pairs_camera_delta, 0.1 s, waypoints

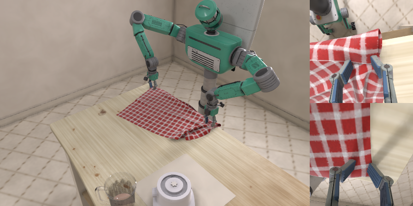R -16 -120 2100, 2 82 57, -64 -43 64, 35. L 350 128 1727, 2 81 58, 64 44 -63, 41. Base. Camera 2040, -2 -81 -58

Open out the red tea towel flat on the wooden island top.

R: position x=-5 y=-38 z=-25 rotation rx=+0.3 ry=-0.2 rz=+0.2 grip=+2 | L: position x=-4 y=-38 z=-30 rotation rx=-0.3 ry=+1.2 rz=+0.7 grip=+1 | base forward=+0 left=-1 turn_left=+0.0
